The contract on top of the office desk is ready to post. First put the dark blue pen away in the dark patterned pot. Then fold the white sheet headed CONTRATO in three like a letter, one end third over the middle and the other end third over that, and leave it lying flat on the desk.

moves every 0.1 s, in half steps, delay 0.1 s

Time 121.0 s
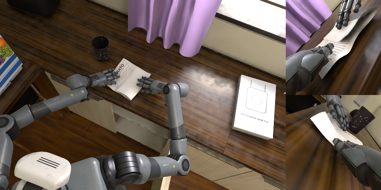C563 R526787390487599509418484555029t558603574i533643596m506655599r478644597e549756287 L456786401508598515421516441025t558397574i533357597m506352607r478356597e371724318

Lm500496495
Ri500499501r500499499 Lm500497497
Rm500491510r500500499
Rm500490510
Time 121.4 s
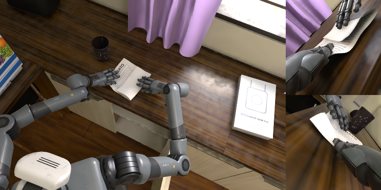C563 R526787390487599510418484555029t558603574i533642597m506654600r478643597e549756287 L456786401508599515421516441028t558397574i533357597m506348602r478356597e371724318

Rr500501500
Rr500500501
Rm500490510
Rm500489511 L497494503500504500500
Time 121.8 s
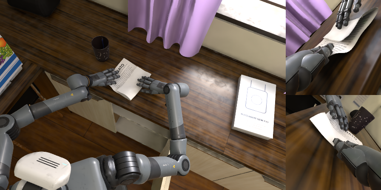C563 R526787390487599510418484555029t558603574i533642597m506654600r478644597e549756287 L456786401508599515421516441028t558397574i533357597m506347602r478356597e371724318

Ri500501500 L491476510500510500500
Rr500501500 L482456517501516502500
L477444520501520504500
Ri500500499m500489512 L476438523500522506500
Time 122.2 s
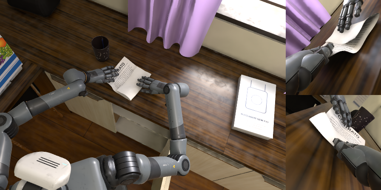C563 R526787390487599510418484555029t558603574i533643597m506654600r478645597e549756287 L452778404509598515415515450028t558397574i533357597m506347602r478356597e371719319

Ri500500499m500488512 L475438526498522507500
Ri500500499 L477444525499522504500
L476456527500522506500
L481468524500518506500
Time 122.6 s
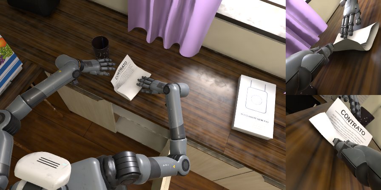C563 R526787390487599510418483555029t558603574i533643596m506653601r478645597e549756287 L447765409507599513407511466028t558397574i533357597m506347602r478356597e376715321

Rm500488512 L492484513
L499498504501502502500
hold
L499502503500500500500
